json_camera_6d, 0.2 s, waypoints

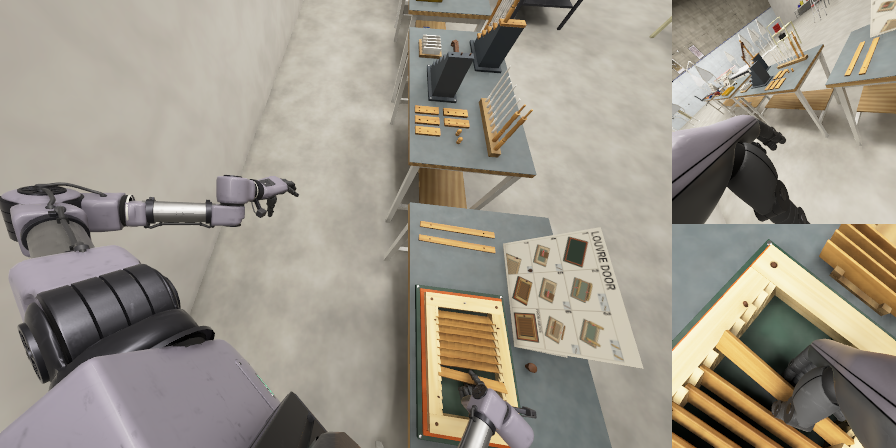R 470 534 781, 13 -36 92, -7 92 37, 8, tips 14 35 124, 21 58 125, 5 58 125, -12 42 56, -28 40 51. L -188 -74 790, 0 40 92, -67 68 -30, 96, tips 15 12 123, 26 -105 124, 5 -106 125, -16 -106 122, -40 -102 103. Base. Camera 954, 0 -40 -92
{"right": {"position": [0.470, 0.534, 0.781], "rotation": [0.989, 0.111, -0.096, -0.068, 0.925, 0.374], "gripper": 0.008, "thumb": [0.014, 0.035, 0.124], "index": [0.021, 0.058, 0.125], "middle": [0.005, 0.058, 0.125], "ring": [-0.012, 0.042, 0.056], "little": [-0.028, 0.040, 0.051]}, "left": {"position": [-0.188, -0.074, 0.790], "rotation": [0.740, 0.617, -0.269, -0.673, 0.678, -0.296], "gripper": 0.096, "thumb": [0.015, 0.012, 0.123], "index": [0.026, -0.105, 0.124], "middle": [0.005, -0.106, 0.125], "ring": [-0.016, -0.106, 0.122], "little": [-0.040, -0.102, 0.103]}, "base": [0.000, 0.000, 0.000]}

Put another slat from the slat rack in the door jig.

{"right": {"position": [0.470, 0.534, 0.781], "rotation": [0.989, 0.112, -0.096, -0.068, 0.925, 0.374], "gripper": 0.015, "thumb": [0.015, 0.032, 0.124], "index": [0.021, 0.061, 0.125], "middle": [0.005, 0.061, 0.125], "ring": [-0.012, 0.039, 0.063], "little": [-0.027, 0.038, 0.056]}, "left": {"position": [-0.188, -0.074, 0.790], "rotation": [0.740, 0.616, -0.269, -0.673, 0.678, -0.296], "gripper": 0.096, "thumb": [0.015, 0.012, 0.123], "index": [0.026, -0.105, 0.124], "middle": [0.005, -0.106, 0.125], "ring": [-0.016, -0.106, 0.122], "little": [-0.040, -0.102, 0.103]}, "base": [0.000, 0.000, 0.000]}
